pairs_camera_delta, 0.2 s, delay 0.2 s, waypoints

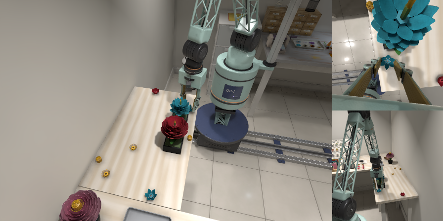R 131 -27 1091, 0 71 70, -88 -33 34, 51. Base. Camera 788, 0 -71 -70

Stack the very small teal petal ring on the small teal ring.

position x=+0 y=+1 z=+0 rotation rx=+0.2 ry=-0.1 rz=+0.1 grip=-5 | base forward=+0 left=+0 turn_left=+0.0
